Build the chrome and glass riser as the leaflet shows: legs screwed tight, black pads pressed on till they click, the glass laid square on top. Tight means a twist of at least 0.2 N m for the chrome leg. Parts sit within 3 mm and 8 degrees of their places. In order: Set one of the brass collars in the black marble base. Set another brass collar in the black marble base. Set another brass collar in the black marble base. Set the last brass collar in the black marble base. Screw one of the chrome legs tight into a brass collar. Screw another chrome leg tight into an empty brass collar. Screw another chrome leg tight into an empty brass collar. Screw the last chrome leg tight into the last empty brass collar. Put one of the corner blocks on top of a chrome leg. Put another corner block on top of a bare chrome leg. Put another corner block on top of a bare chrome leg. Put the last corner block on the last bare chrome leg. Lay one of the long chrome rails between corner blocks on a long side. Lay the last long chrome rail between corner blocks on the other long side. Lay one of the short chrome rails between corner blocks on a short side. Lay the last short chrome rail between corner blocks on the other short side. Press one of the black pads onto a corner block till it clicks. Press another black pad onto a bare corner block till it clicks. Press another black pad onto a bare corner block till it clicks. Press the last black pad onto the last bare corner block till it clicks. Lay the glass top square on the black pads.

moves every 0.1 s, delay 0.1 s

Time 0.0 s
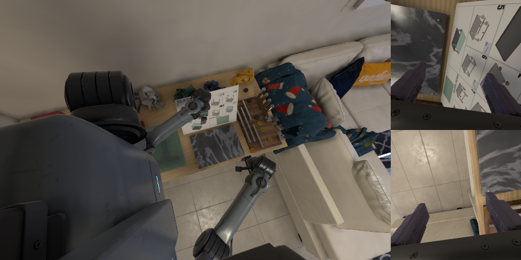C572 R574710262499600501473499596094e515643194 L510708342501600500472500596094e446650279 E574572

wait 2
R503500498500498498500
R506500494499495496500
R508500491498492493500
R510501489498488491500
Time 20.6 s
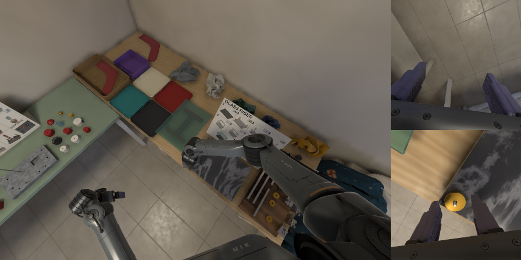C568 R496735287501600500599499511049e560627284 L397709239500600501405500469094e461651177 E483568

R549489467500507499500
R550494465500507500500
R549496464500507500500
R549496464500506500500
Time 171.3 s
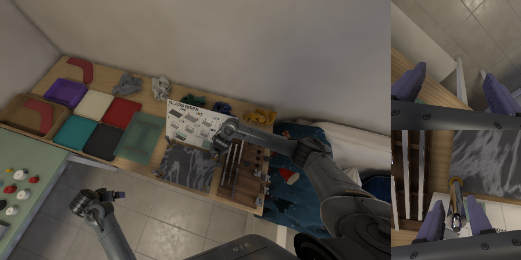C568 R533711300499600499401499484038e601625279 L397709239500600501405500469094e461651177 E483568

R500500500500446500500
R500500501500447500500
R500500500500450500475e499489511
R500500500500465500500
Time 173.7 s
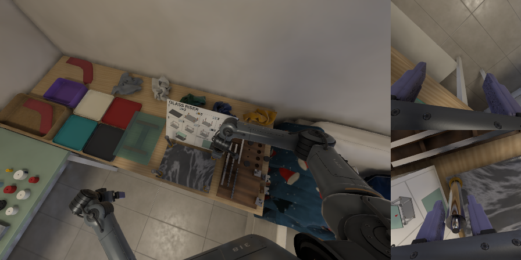C568 R533711300500600499463499407040e601619284 L397709239500600501405500469094e461651177 E483568

hold
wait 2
R500499500500489500500
R500498499500478500500
R500497500500466500500
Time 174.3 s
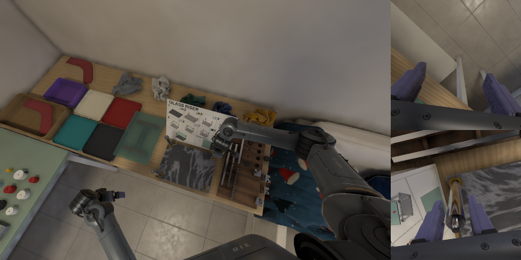C568 R533711300500600499474499403040e601619284 L397709239500600501405500469094e461651177 E483568

R500496500500456500500
R499495500500450500500
R500496500500447500500
R500495500500445500500e497486511
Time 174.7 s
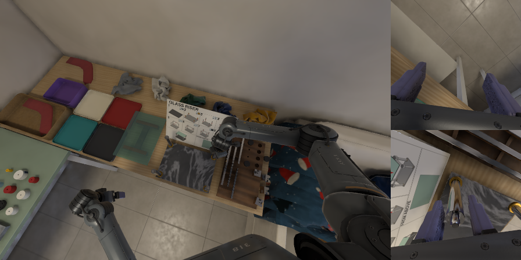C568 R533709300501600499550499413040e601614288 L397709239500600501405500469094e461651177 E483568

R500494501500445500500e497485512
R499495501500446500500
R500496500500445500500
R500495499500445500500
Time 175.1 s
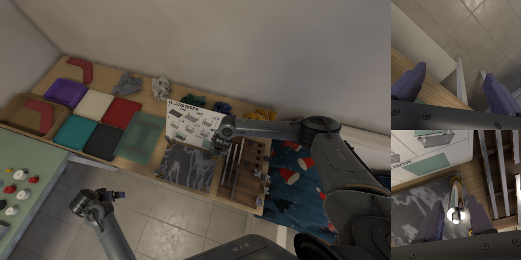C568 R533706300501600500598499479040e599608293 L397709239500600501405500469094e461651177 E483568

R500495500500445500500
R500496500500445500500
R500496500500445500500
R501495500500445500500e496485509
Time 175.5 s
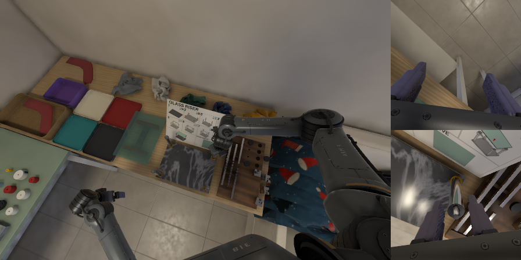C568 R533705300501600501587499550040e599605295 L397709239500600501405500469094e461651177 E483568

R501495500500445500500
R501495501500445500500
R500495500500446500500
R499495499500449500500
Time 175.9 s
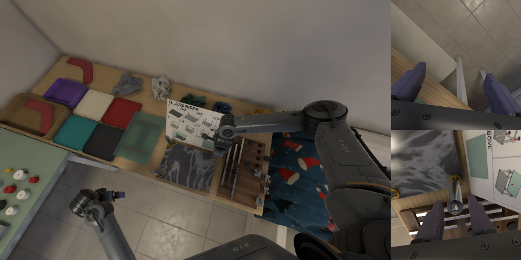C568 R533703300500600502521499598040e597599299 L397709239500600501405500469094e461651177 E483568

R500496499500454500500
R500498499500464500500
R500499500500475500500
R500499500500487500500
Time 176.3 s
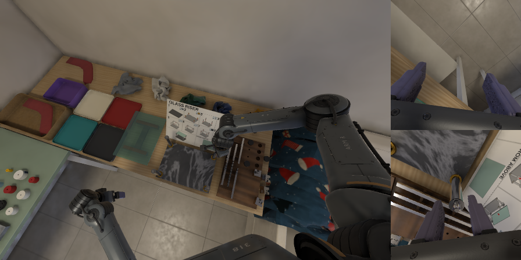C568 R533701300499600501460498592040e596594301 L397709239500600501405500469094e461651177 E483568

R500499500500496500500
hold
hold
L500499500
R500495500e498493501 L500495500e500495500
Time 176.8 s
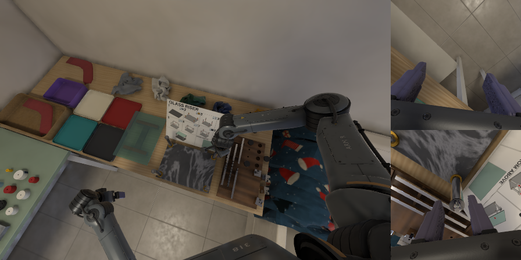C568 R533701300499600501454498589040e596594301 L397709239500600501405500469094e461651177 E483568

R500487500e498484501 L500487500e500486500
R500480501e499479500 L500481500e500480500
R500480500e500480500 L500479500e500479500
R500483500e500482500 L500482500e500481501
